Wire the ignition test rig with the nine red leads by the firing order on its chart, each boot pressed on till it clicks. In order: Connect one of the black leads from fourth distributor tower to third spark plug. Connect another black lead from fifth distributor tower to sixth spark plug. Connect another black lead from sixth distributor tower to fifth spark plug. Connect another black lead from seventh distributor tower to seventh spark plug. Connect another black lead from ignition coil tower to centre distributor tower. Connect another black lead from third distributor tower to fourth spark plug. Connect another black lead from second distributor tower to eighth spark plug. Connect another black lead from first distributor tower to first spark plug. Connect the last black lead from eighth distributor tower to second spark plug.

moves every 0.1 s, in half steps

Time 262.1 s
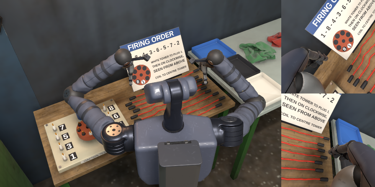C544 R569739529500600500497500600096t515488623i521606624m504606625r487607622l472604602e623744478 L474720514500600500503500400096t515512623i521394624m504394625r487393622l472396602e408716478

hold
R500494500 L500494500
R500482500e500482500 L500482500e500482500
R500466500e501466498 L500466500e500466500
R501452498e500454500 L501452498e500454500
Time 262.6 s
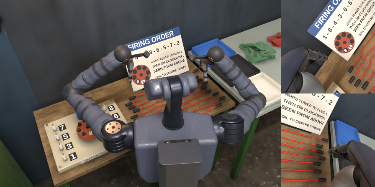C544 R569733529500600500497500600096t515488623i521606624m504606625r487607622l472604602e623740478 L474714514500600500503500400096t515512623i521394624m504394625r487393622l472396602e408712478

R501446498e498452503 L499446497e502450501
R500450500e498452503 L500450500e502452501
R500458500e500456500 L500458500e500458500
R500462500e501460498 L500462500e498460499
R498470499e503466495 L500470500e497466498
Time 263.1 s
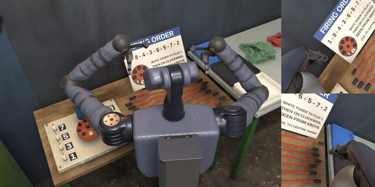C544 R570721529500600500497500600096t515488623i521606624m504606625r487607622l472604602e623728478 L474702514500600500503500400096t515512623i521394624m504394625r487393622l472396602e409699479

R498484499e503480495 L500486500e497482498
hold
hold
hold
hold
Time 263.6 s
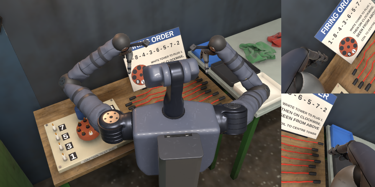C544 R569720529500600500497500600096t515488623i521606624m504606625r487607622l472604602e624725478 L474701514500600500503500400096t515512623i521394624m504394625r487393622l472396602e408697478

hold
B500500494
B500500483
B500500469
R506500499 L504498501 B500500457
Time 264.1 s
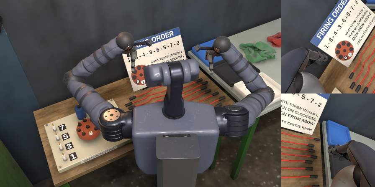C544 R577720526500600500504500600096t515488623i521606624m504606625r487607622l472604602e627725473 L481701516500600500496500400096t515512623i521394624m504394625r487393622l472396602e412697483

B500500447
R504500498 B500500438
L501500498 B500500431
R501500498 B500500427
L503500499 B500500425
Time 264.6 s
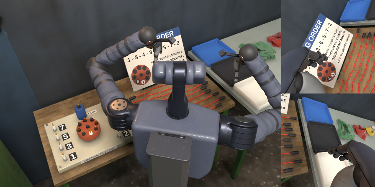C544 R608720507500600500528500596096t515488623i521606624m504606625r487607622l472604602e642725444 L512701522500600500472500404096t515512623i521394624m504394625r487393622l472396602e435697506

B500500424
B500500426
B500500431
B500500439
B500500448
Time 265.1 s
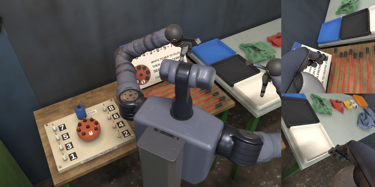C544 R632720480500600500552500585096t515488623i521606624m504606625r487607622l472604602e649725410 L544701519500600500448500415096t515512623i521394624m504394625r487393622l472396602e467697524

L497498501 B500500458
R499498502 B500500469
R498498503 L496500499 B500500482
B502500494
R496500502 L496500502 B512500500
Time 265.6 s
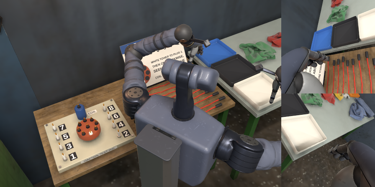C544 R639719471500600500559500581096t515488623i521606624m504606625r487607622l472604602e650725397 L553700516500600500441500419096t515512623i521394624m504394625r487393622l472396602e480697529

B527500501
B542500500
B551500500
B555500500
B554500499
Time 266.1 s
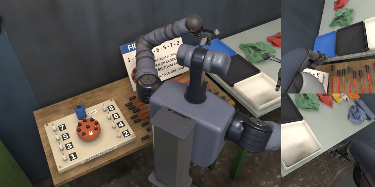C544 R654720492500600500559500581096t515488623i521606624m504606625r487607622l472604602e663725415 L569701538500600500441500419096t515512623i521394624m504394625r487393622l472396602e493697547

B547500499
B534500500
L496498495 B519500500
B506500501
B500500507
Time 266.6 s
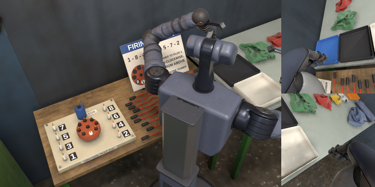C544 R661720502500600500559500581096t515488623i521606624m504606625r487607622l472604602e672725428 L576701548500600500441500419096t515512623i521394624m504394625r487393622l472396602e502697560

B499500515
B500500524
R502502508 B500500532
L499502504 B500500539
L496498499 B500500546
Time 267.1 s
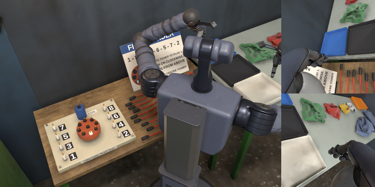C544 R652720515500600500549500587096t515488623i521606624m504606625r487607622l472604602e672725441 L562701551500600500451500413096t515512623i521394624m504394625r487393622l472396602e489697555

R495498497 B500500552
B500500558
B500500564
B500500569
L498500499 B500500573
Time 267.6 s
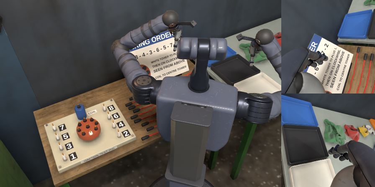C544 R628720539500600500527500596096t515488623i521606624m504606625r487607622l472604602e666725470 L532701553500600500473500404096t515512623i521394624m504394625r487393622l472396602e462697540

R498498499 L497500498 B500500576
B500500579
B500500581
B500500583
R498500499 B500500583
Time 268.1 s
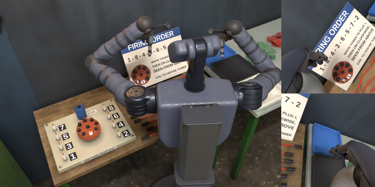C544 R591720561500600500497500600096t515488623i521606624m504606625r487607622l472604602e648725506 L496701544500600500503500400096t515512623i521394624m504394625r487393622l472396602e433697512

B500500583
B500500582
B500500580
B500500577
B500500574
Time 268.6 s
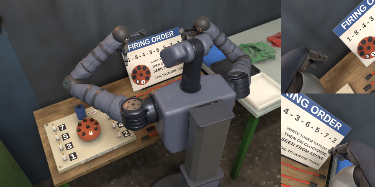C544 R549720570500600500467500594096t515488623i521606624m504606625r487607622l472604602e620725535 L463701526500600500533500406096t515512623i521394624m504394625r487393622l472396602e413697476

B500500570
B500500565
B500500559
B500500553
B500500546
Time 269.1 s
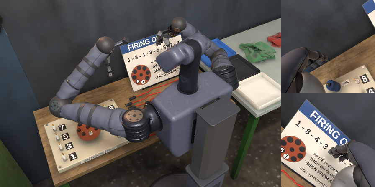C544 R517720568500600500446500584096t515488623i521606624m504606625r487607622l472604602e592725551 L444701506500600500553500415096t515512623i521394624m504394625r487393622l472396602e405697444

R503500502 B500500540
L502500501 B500500533
B500500525
R503500499 B500500516
R504500501 L503498502 B500500509
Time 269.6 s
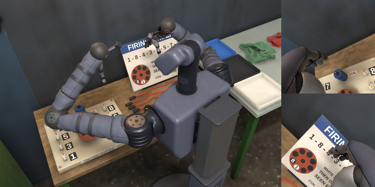C544 R504720565500600500438500579096t515488623i521606624m504606625r487607622l472604602e579725556 L437701496500600500561500421096t515512623i521394624m504394625r487393622l472396602e405697429

hold
hold
hold
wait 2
Li499500500m500507500r500502500
Li497500500m500533494r500520501l501508504
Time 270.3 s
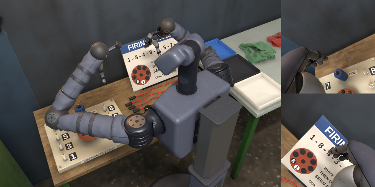C544 R504720565500600500438500579096t515488623i521606624m504606625r487607622l472604602e578725556 L437701496500600500562500421096t515512623i521394624m504396625r487394622l472396602e405697428

Li495500500m501555473r501551487l503537506
Lm502549457r502561457l507561486
Li497500500m502525462r502539448l506551460
Lm501507480r502513465l504524457
Lm500502493r501501488l501504475
